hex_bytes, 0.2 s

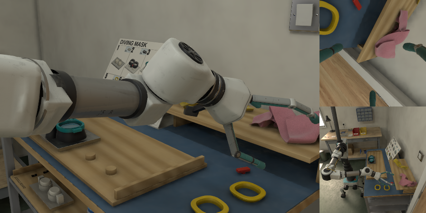R 241 231 630, 74 50 45, 40 -87 30, 145, tips 0 -79 200, 69 40 200, -68 39 200. Base. Camera 380, 0 28 96, 100 -1 0

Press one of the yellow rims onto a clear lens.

8098017C08EF84677F48680086B7FF7AD7CD7FF8517CF800800800800
